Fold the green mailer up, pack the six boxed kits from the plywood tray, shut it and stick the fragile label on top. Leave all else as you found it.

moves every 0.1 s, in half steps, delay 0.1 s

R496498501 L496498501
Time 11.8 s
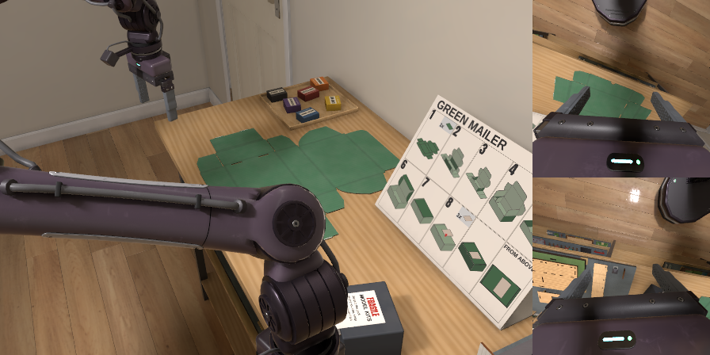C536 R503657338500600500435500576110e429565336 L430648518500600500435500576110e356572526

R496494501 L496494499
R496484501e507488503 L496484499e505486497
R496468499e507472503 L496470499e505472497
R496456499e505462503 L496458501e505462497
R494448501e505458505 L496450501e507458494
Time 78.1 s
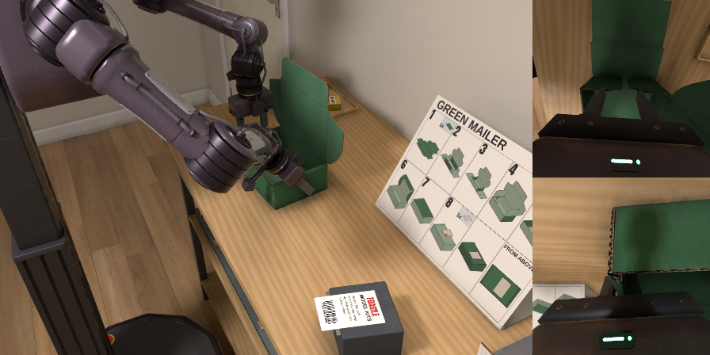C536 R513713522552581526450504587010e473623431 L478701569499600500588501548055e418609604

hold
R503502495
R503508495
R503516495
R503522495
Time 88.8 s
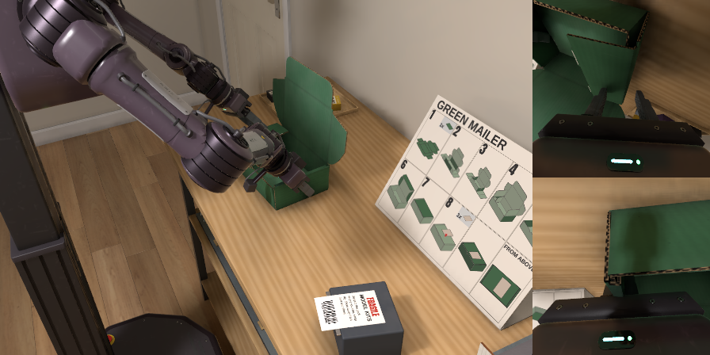C536 R514714522549583527451501587009e473624431 L484699574565576502455536582051e379618613

L513504483
L509506486505500503500
L506512488514500509500
L501518494524500515500
L502522491526500517500e543516480
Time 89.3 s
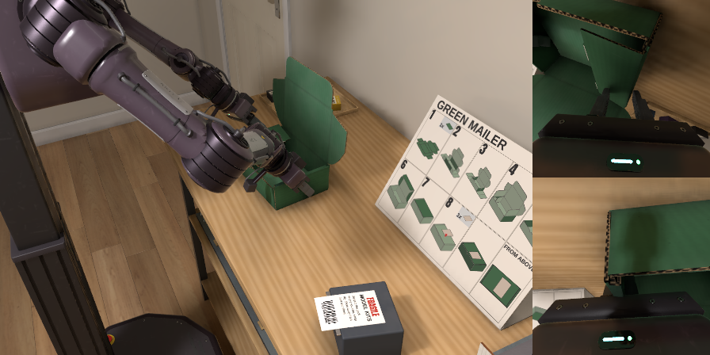C536 R514714522549583527451501587009e473624431 L487700571562578509453528584039e385622610

L503526493526500517500
L503524495524502515500
L501526496519502512493
L500526498512500508500
L500526500505500503490
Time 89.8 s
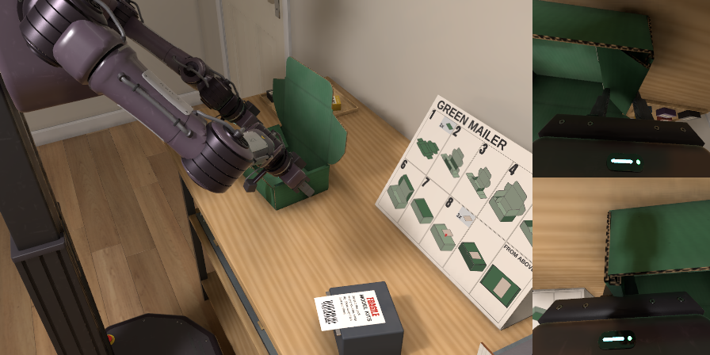C536 R514714522549583527451501587009e473624431 L487705571552581526451503587039e393625606

L499524504
L498522500498502500490
L497520503500500502490
L497520503503500503490
L495518505505500505500
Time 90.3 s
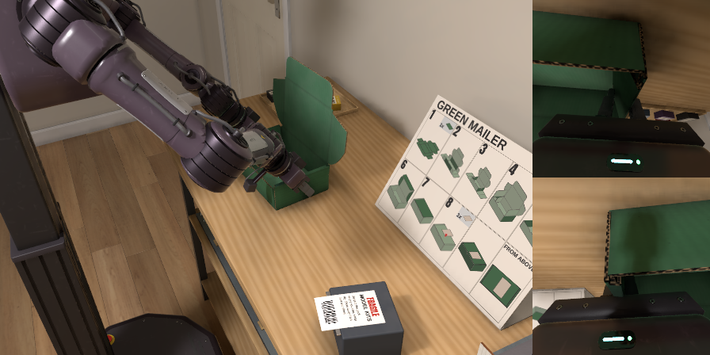C536 R514714522549583527452501587009e473624431 L486710573550581529451499587020e394625605

L495518507505500505491
hold
L498512500
L498518500
L500524500
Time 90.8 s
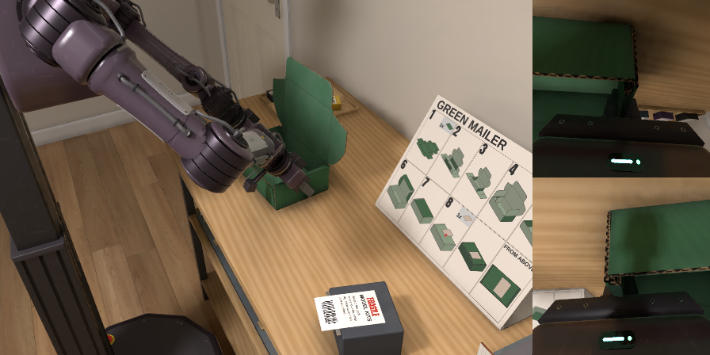C536 R514714522549583527451501587009e473624431 L485712574550582529452498588011e394625604

L500528500
L500526500
L500532500
L500534498504500501500
L500532500
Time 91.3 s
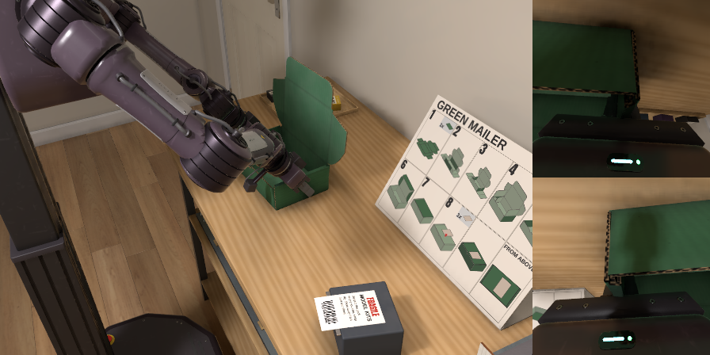C536 R514714522549583527451501587009e473624432 L485714574549582529451498587012e394626603

L500532500
hold
L500530500
L500528500506500499504
L500520502
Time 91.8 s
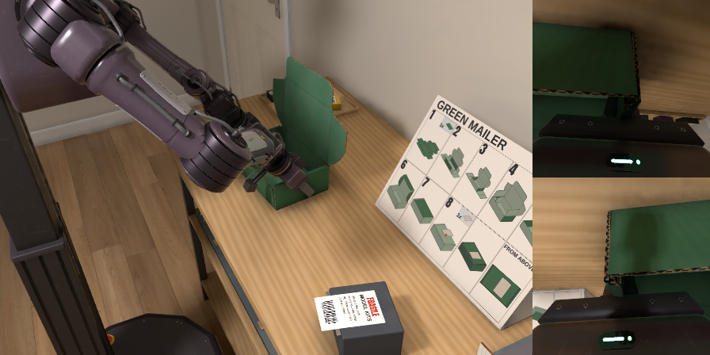C536 R514714522549583527452501587009e473624432 L485714574548583529451498587011e394627603

L500510502503500497500e511494504
L500502502
L500494500503500495497
L502496500503500495494
hold
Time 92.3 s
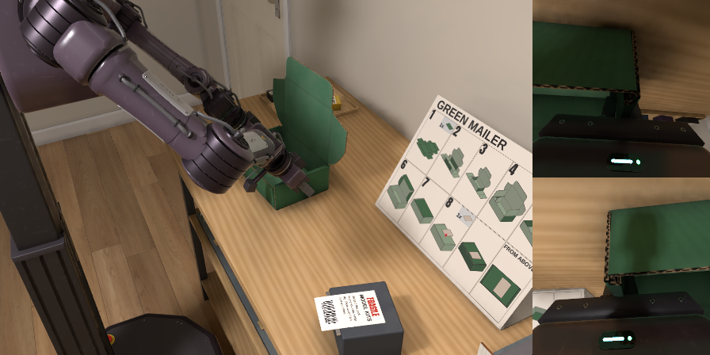C536 R514714522549583527451500587009e473624431 L485714574548583529451498587016e394626604

L500500502
hold
L500506500506500501500
L498512500507500503500
L498520500
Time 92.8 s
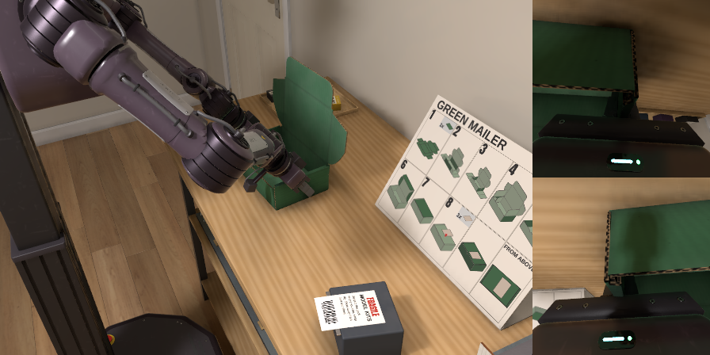C536 R514714522549583527451501587009e473624431 L485713574549582530452497587010e394626604

L498526500
L498530500
L496534501
L498534500
L498536502
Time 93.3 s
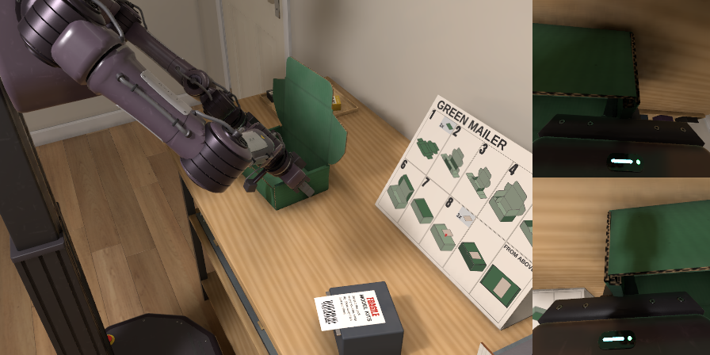C536 R514714522549583527451501587009e473624432 L485714574548583530451497587011e395626603

hold
L498534502
hold
L498534502507500496500
hold
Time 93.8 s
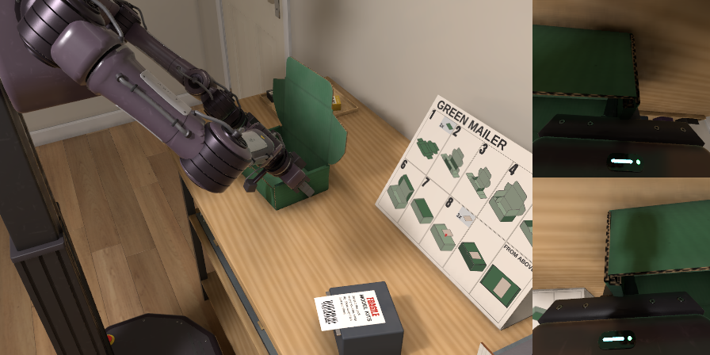C536 R514714522549583527451501587009e473624432 L485715574547583529451497587011e394627603

hold
R503516497 L500516500503500493515
R509512494 L500502500498500490500
R509510494 L500492500
R509508494 L498482498
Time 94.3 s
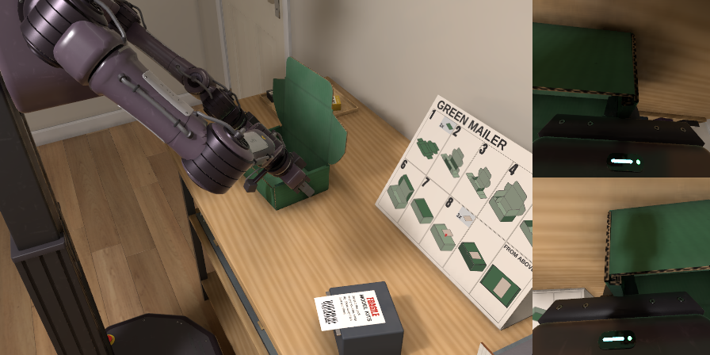C536 R514714522549583528451500587009e473624431 L485714574548583527451500587010e393627604

R506504492 L485452489503500495500
L473422479e478476528
R501502494 L463412482
R499502494501498496500 L457414493502502498534
R499502496 L440432516502504500500
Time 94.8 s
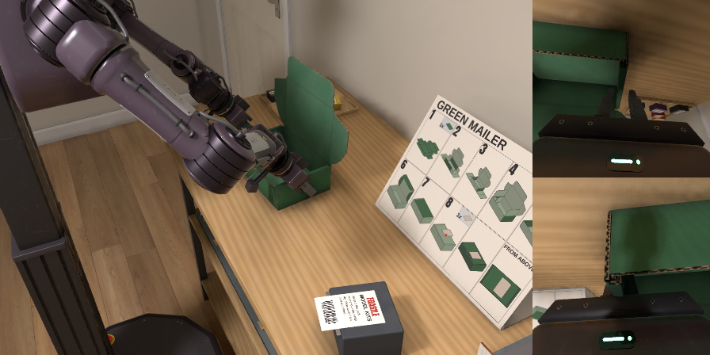C536 R515714522550582528452500587009e473623430 L477695571550582527452500588040e385621611

R501500496 L426454537500506500500
R500500490 L419472551500506500500
R498500482 L417486558500508500500
R496500472 L416496556500508500500
R496498462 L418498553502508500500
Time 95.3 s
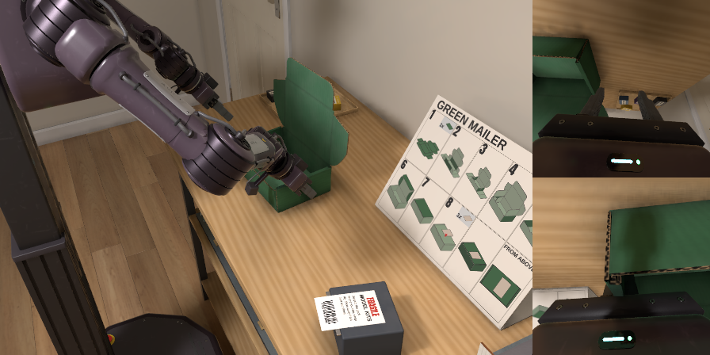C536 R515714518550582528451500587009e473622427 L455688584552582524458500591060e364601622

R496498456 L416494554502508500500
R496498456 L420490553500506500500
R496498466 L450494532500504500500
R497500478 L484500510
R499504488
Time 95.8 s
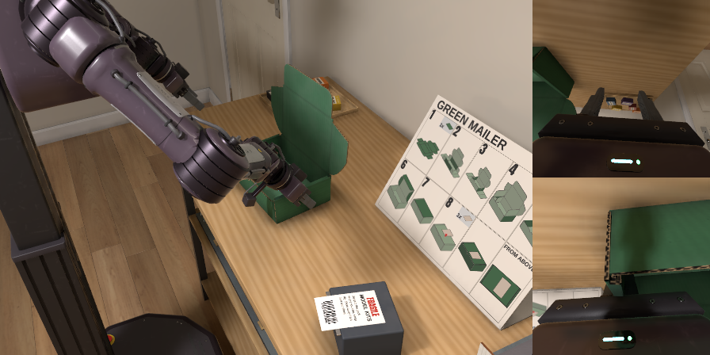C536 R514713509551582528451500587009e471619419 L439686595553582522462500593060e353584623

R501506496500500500517
hold
R502504498
hold
R500504498
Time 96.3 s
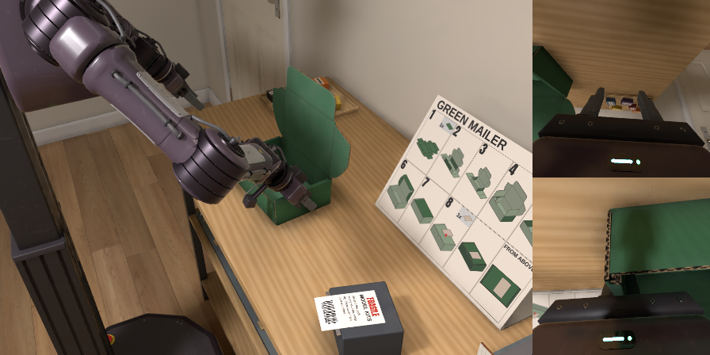C536 R514714508550582528451500587026e471619419 L439686595553582522462500593060e353584623

hold
R500504498 L500498498
R500496498e505494503
R497486497e505490497
R488460491e501484479
R478438483e499474461
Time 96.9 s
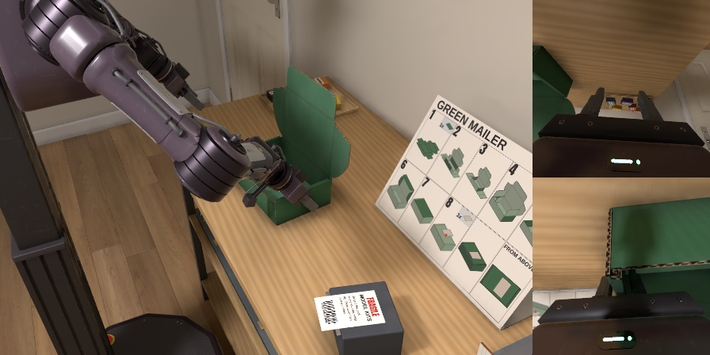C536 R514713508550582528451501587026e472618418 L440686595553582522462500593060e353584623

R470426478e497468458
R470426474500500500534e493468459
R477434460500504500500e489464453
R485444444500506500500
R499458431500508500500
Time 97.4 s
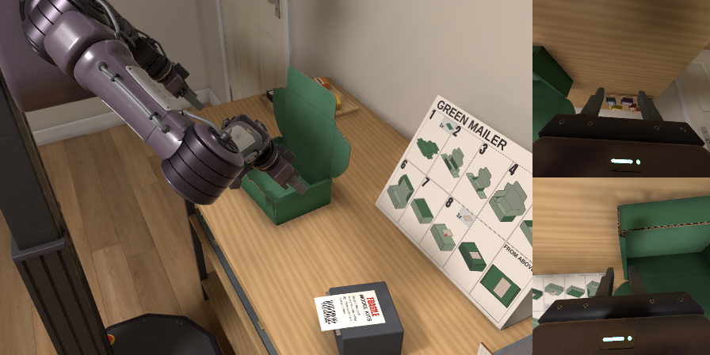C536 R507692499551582527452500588026e469606403 L439686595553582522462500593060e353584623

R507474421500512500500
R510482416500512500500
R506486419500512500500
R503490450
R500496484
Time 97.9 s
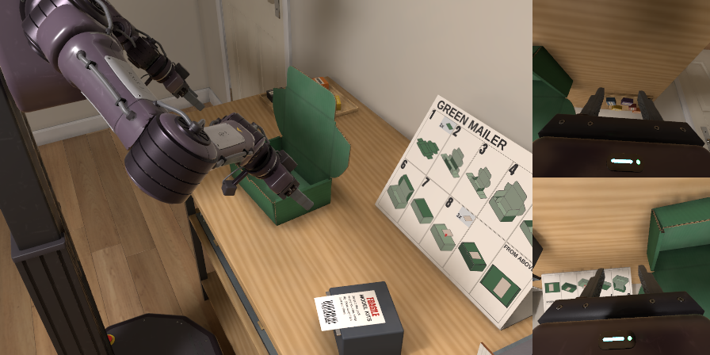C536 R508686480553582522461500592060e463596391 L440686595553582522462500593060e353584623

hold
hold
hold
hold
R495500497 L494500499
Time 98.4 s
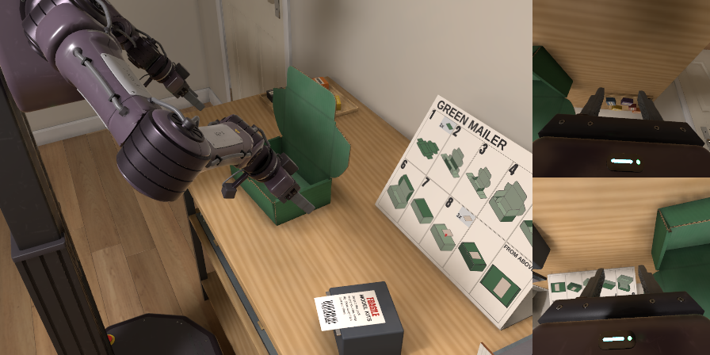C536 R509686478553582522462500592060e462595390 L440686595553582522462500593060e353584623

R495500495
L496500499
hold
hold
R500498500
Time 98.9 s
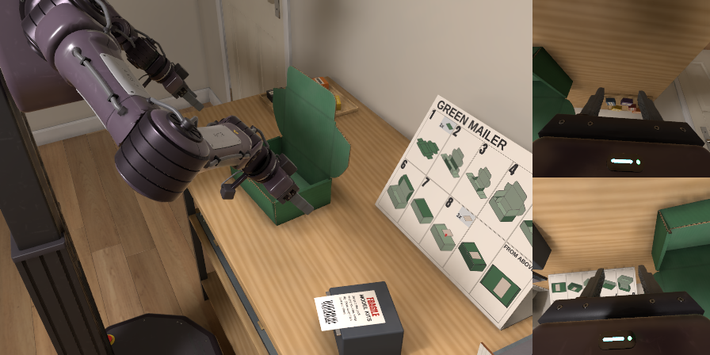C536 R508686477553582522462500592060e462594390 L439686595553582522462500593060e353584623

hold
hold
Le495506497
R498500498
Le491508496
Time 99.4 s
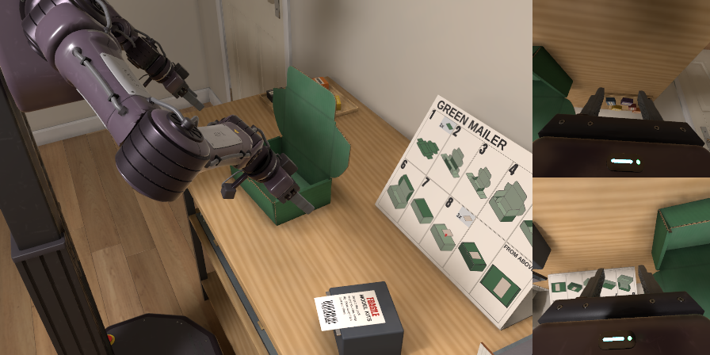C536 R508686477553582522462501592060e462594390 L439687595553582522462500593060e352585623

hold
Le493508495
hold
Le488512492
hold
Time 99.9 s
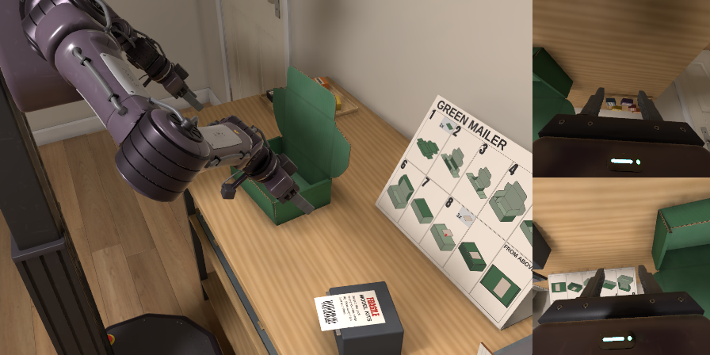C536 R508686477553582522462501592060e462594390 L439686595553582522462500593060e351586622

Le484512491
Le481514490
Le481516488
Le478518486
Le473524481
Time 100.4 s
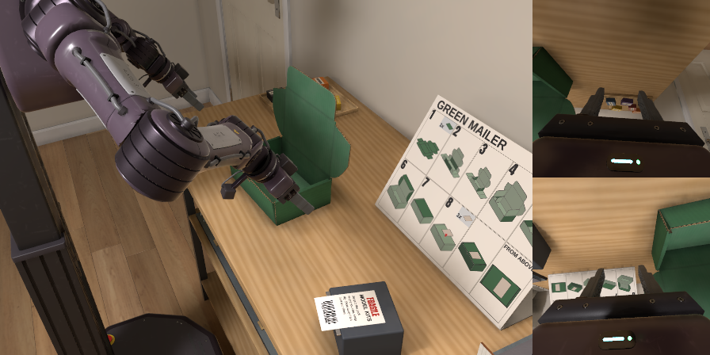C536 R508686477553582522462501592060e462595390 L439686595553582522462500593060e345590619

Le466528475
Le464534467
Le460540460
Le456546452
Le457550444
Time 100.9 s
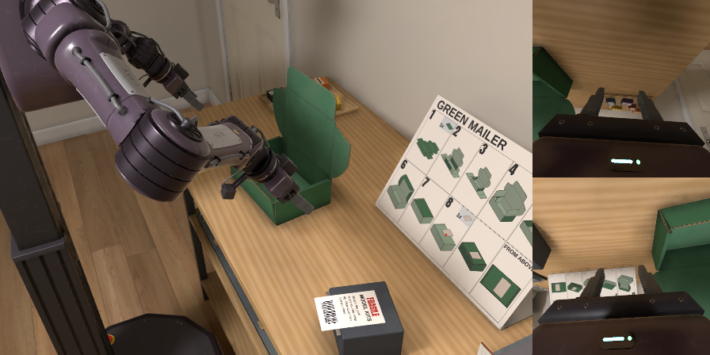C536 R508686477553582522462500592060e462595390 L439686595553582522462500593060e334599609

Le459550437
Le464552430
Le469552425
Le474550422
Le481548418
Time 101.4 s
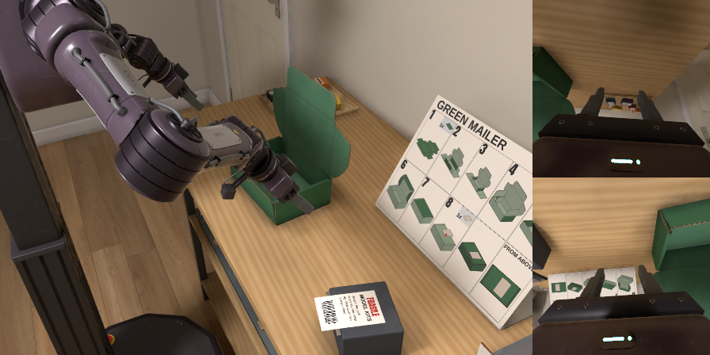C536 R508686477553582522462500592060e462595390 L439686595553582522462500593060e324613589

Le489548416
Le495546415
Le503544413
Le509540412
Le516536414
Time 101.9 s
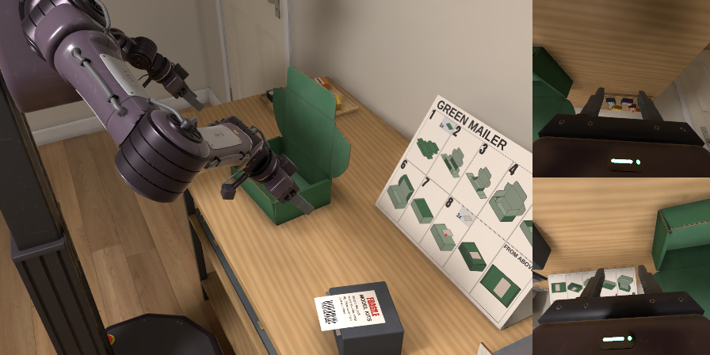C536 R508686477553582522462500592060e462595390 L439686595553582522462500593060e323625565

Le514522444
hold
hold
hold
hold
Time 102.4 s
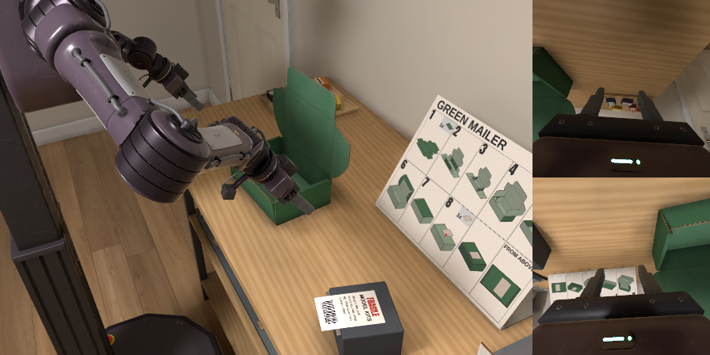C536 R508686477553582522462500592060e462595390 L439686595553582522462500593060e325628558

hold
B499502495
B497506486
B496512476
B494517466
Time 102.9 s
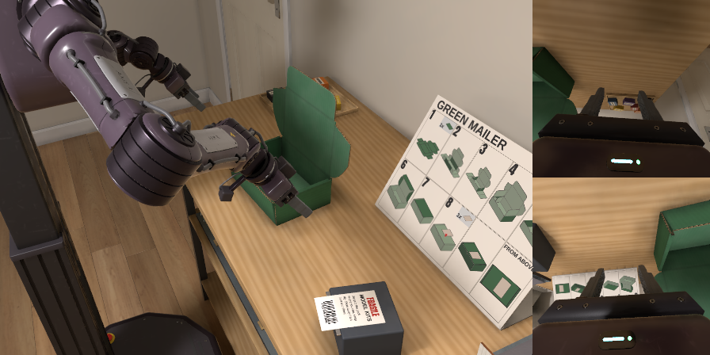C536 R506686474554582520466500594060e456595389 L442686594554582520466500594060e325627562

B492521456
B491525448
B490528441
B489531434
B489534429
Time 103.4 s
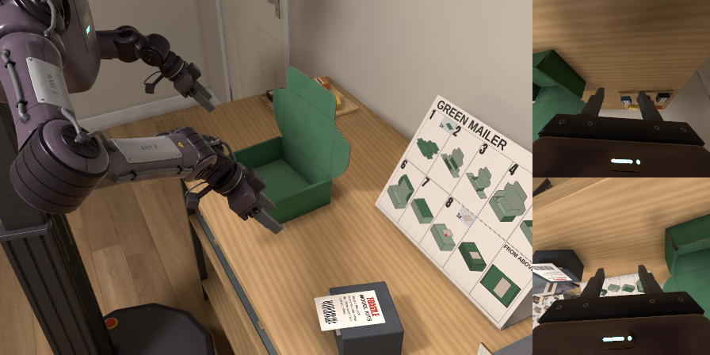C536 R489686460557582508486500599060e422595388 L451686592557582508486500599060e331628585

B489536426
B488537423
B488537423
B488537423
B488535426
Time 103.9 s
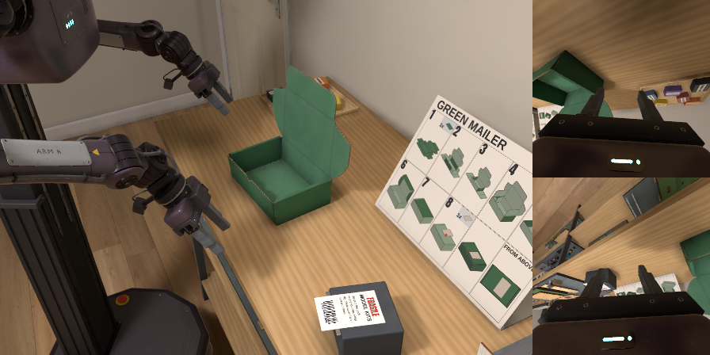C536 R462686448557582491516500599060e377595398 L464686585557582491516500599060e348628613

B489534429
B490532433
B490529439
B491525447
B492521456
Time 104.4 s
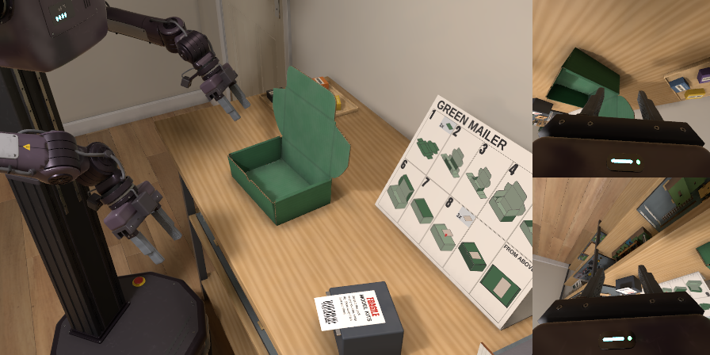C536 R437686444553582477540501592060e342595417 L473686576553582477540500592060e367628632

B494516465
B496512474
B497507484
hold
hold
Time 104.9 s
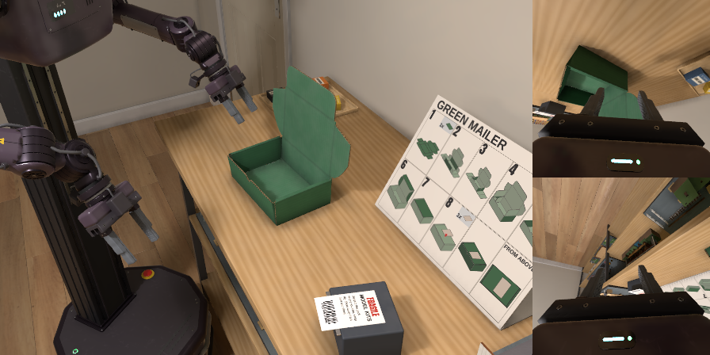C536 R429686444551582472547501588060e332595425 L476686572550582473548500588060e375628637

L501498504500498500505 B500500500
L526502533498486502500
L551506564495472505500
L565508578495466505500
L565508580495466505497
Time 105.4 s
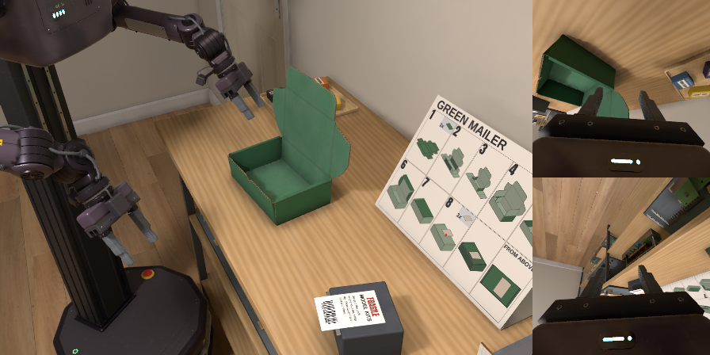C536 R428686444551582472547500588060e331595425 L485688583552583480531503595065e378632634

L564504576495466505500
L561500572495466505500
L556502565497466507500
L550504556498468509500
L544506550498468511500
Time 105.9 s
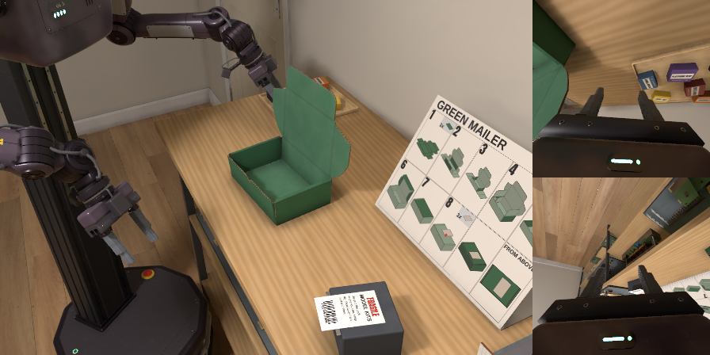C536 R428686444551582472547500588060e331595425 L502689602551586493499508600062e390640627

L541506544501468512500
L535506537501468514500
L532504532501468514500
L531506528501468514500
L529508526501470514500
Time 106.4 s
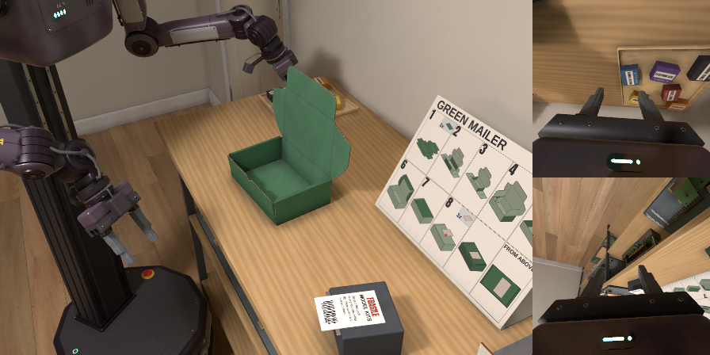C536 R428686444551582472547500588060e331595425 L512691611541591506471506595062e402644619

L526514525502470516500
L523524519501470514500
L515544511502480508500
L505556505501492504500
L501538504
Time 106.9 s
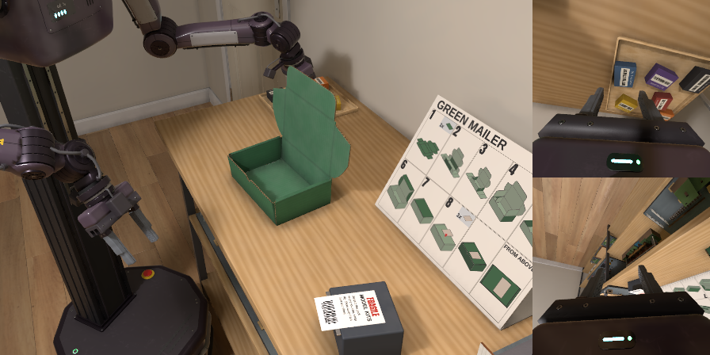C536 R429686444551582472547500588060e331594425 L518701616526595516448500585062e416644618

hold
hold
hold
hold
hold
hold
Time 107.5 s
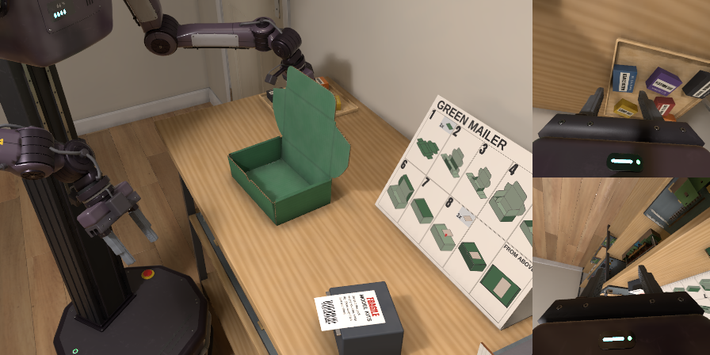C536 R428686444551582472547500588060e331594425 L518703616527595515448501585062e417643618

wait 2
L497522503
L495544507e507490523
L495544507
L497534507
L497520503
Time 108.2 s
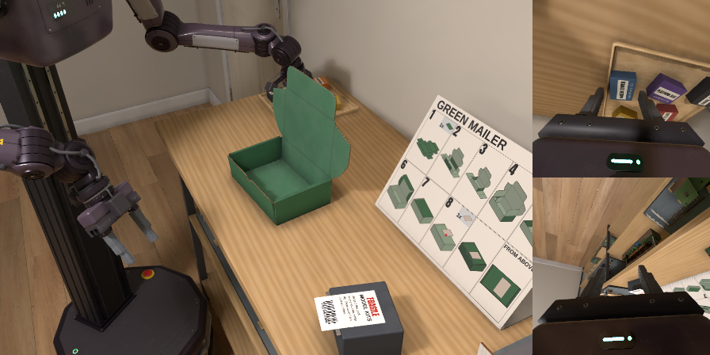C536 R428686444551582472547500588060e331594425 L518711617526595516448501585062e418642622

hold
hold
L498498500500500500478
hold
hold
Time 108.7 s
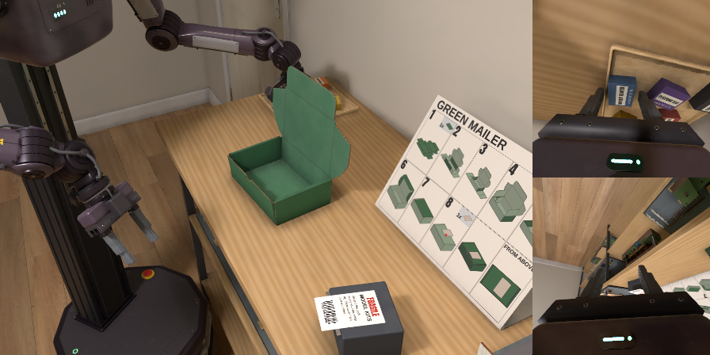C536 R428686444551582472547500588060e331594425 L518713617527595516448501585062e418642622

hold
hold
hold
L498492500
L500458500
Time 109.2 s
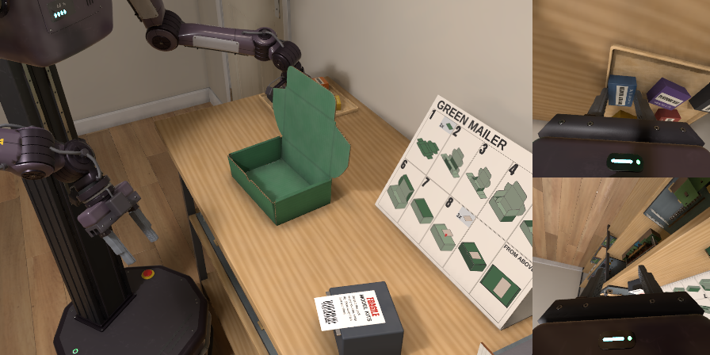C536 R428686444551582472547501588060e331594425 L518713617526595516448500585045e418642622

L495426497
L471422488
L444436480
L422458473502502500500
L409478467
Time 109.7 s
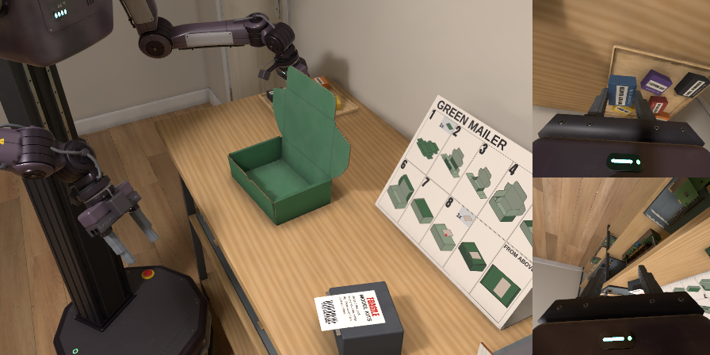C536 R429686444551582472547501588060e331594425 L512697615527595515448501586045e411645616

L404488466
L406490464
L410490455498502502500
L417490443
L432492427500502500500
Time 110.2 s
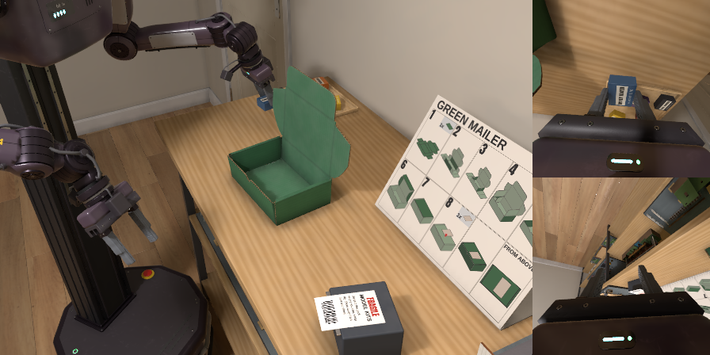C536 R428686444551582472547500588060e331595425 L487692604527595516449500586045e387643616

L448494417
L467498407
L486500401
L504500401498502500500
L519500401e569530454
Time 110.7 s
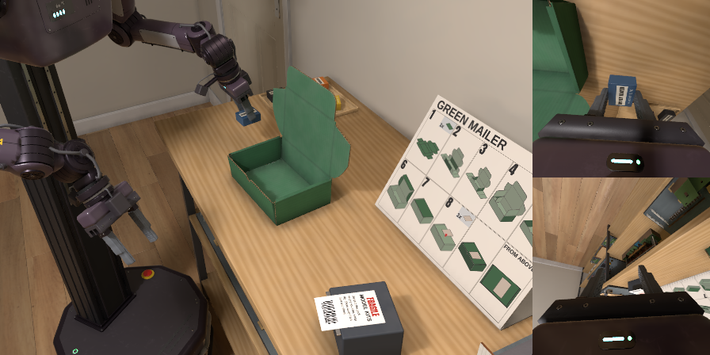C536 R428686444551582472547500588060e331595425 L475691580527595516450500587045e391639628

L534498406e574530436
L546498412
L554498414
L559496415
L559496417
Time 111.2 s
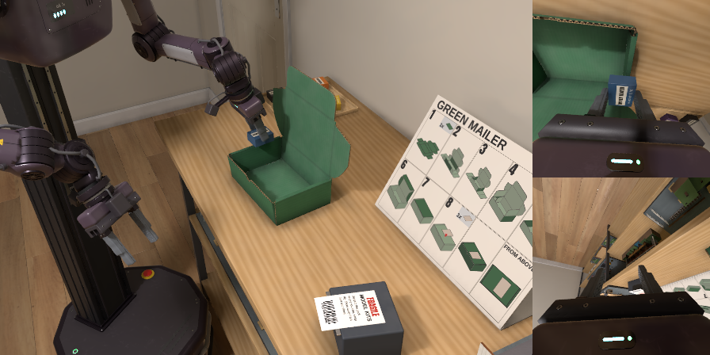C536 R428686444551582472547500588060e331594425 L485691554527595516451500587045e413646612

L558496419
L559496423
L561496425
L561498425
L556500430
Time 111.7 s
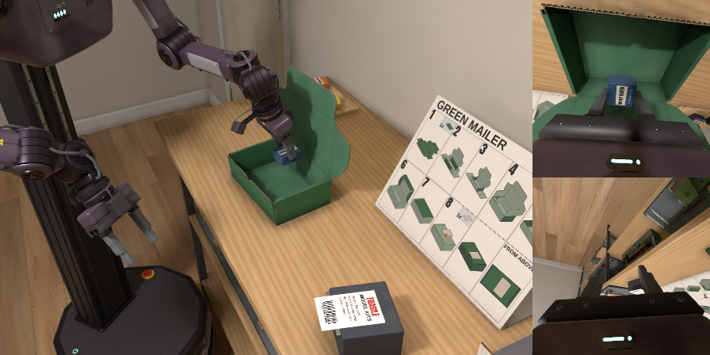C536 R428686444551582472547500588060e331594425 L504691528527595516451500587045e436641588

L533500458
hold
hold
hold
hold
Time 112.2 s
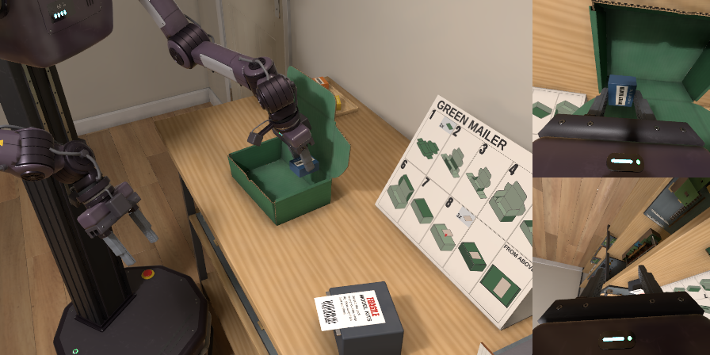C536 R428686444551582472547500588060e331594425 L510691520527595515451500587045e441638584

hold
L500500502
L500500502
L501500504
hold
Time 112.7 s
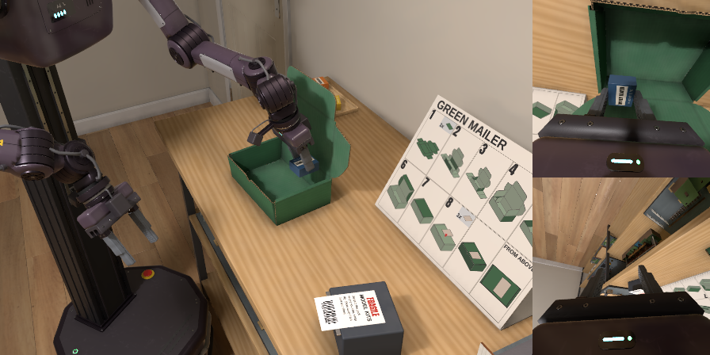C536 R428686444551582472547500588060e331594425 L511691520527595515451500587045e441638583

L499498504
hold
L500516502
L503550503
L501572504
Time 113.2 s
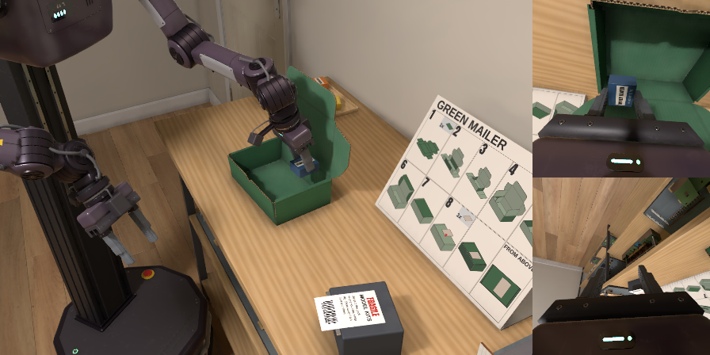C536 R428686444551582472547500588060e331594425 L511693521527595515451500587045e441638583

L497578505
L497568503
L497550503
L497530503500502500514
L497512505500502500507
